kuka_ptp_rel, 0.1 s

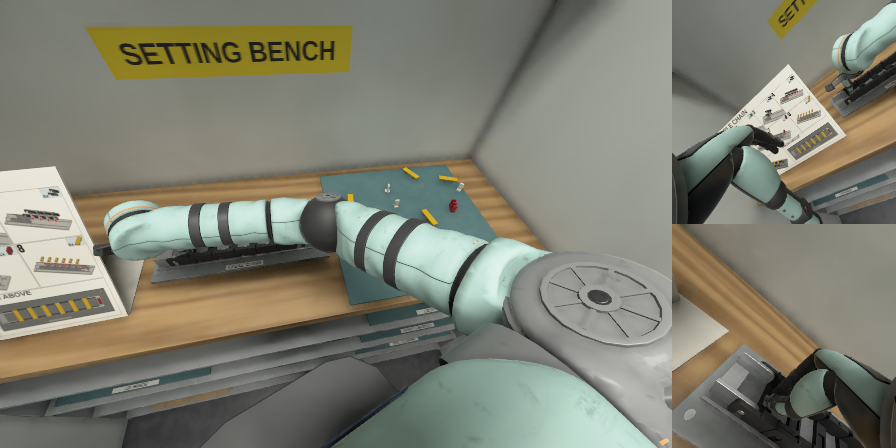R joints 73 3 -63 64 61 -109 131, 541 88 42, 0 9 -100, 91 -41 -4, 0, tips 14 29 105, 14 43 105, 5 38 53. L joints -19 90 50 142 114 -97 79, 323 341 264, -1 0 -100, -100 -1 1, 81, tips 13 10 103, 18 -89 104, 3 -90 105. Torso joints 279. Base. Head -29 47. Camera 107 -36 540, 53 -33 -78, -48 -87 5

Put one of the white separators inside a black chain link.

R: PTP_REL {A1 0.10, A2 -0.14, A3 0.06, A4 -0.06, A5 0.07, A6 -0.16, A7 0.08}
R: GRIP(0.3)
R: SET_thumb({thumb_x 0.1, thumb_y -1.1, thumb_z 0.2})
L: PTP_REL {A1 -0.01, A2 -0.05, A3 0.03, A4 0.01, A5 0.01, A6 -0.03, A7 -0.02}
